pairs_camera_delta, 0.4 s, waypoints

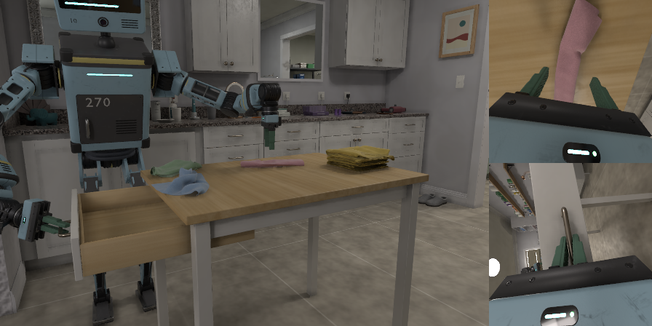R -511 184 926, 96 22 -18, -22 97 6, 10. L 100 -71 1315, 1 98 18, -13 -18 98, 79. Base. Camera 1017, -1 -98 -18

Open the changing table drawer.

R: position x=+0 y=-1 z=-3 rotation rx=-0.1 ry=+0.8 rz=+0.1 grip=+26 | L: position x=+3 y=+4 z=+1 rotation rx=+0.0 ry=-0.5 rz=-0.1 grip=+4 | base forward=+0 left=+0 turn_left=+0.0
